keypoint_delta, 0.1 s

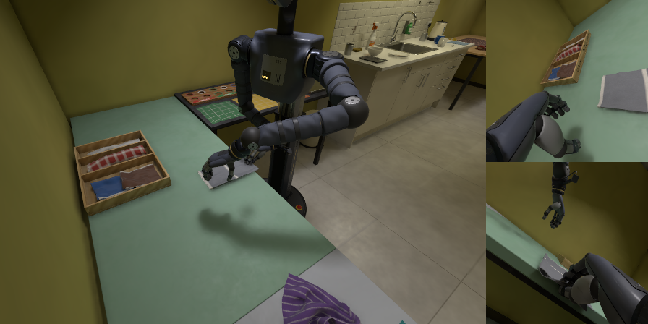R 42 724 932, -62 67 -40, -54 -74 -39, 1, tips 16 39 125, 21 56 126, 4 54 126, -12 50 122, -28 83 111. L -76 586 669, -7 100 -4, 96 6 -26, 56, tips 15 -12 125, 21 -82 125, 4 -83 126, -13 -83 122, -27 -85 109. Base. Camera 732, 1 61 79, 100 -2 0

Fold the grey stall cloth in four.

R500499501501500501501500501t499507500i500499499m500494499r500497500l500504498 L500500500495500501504501499t500500500i500500500m500501500r500500500l500500500 B500500500
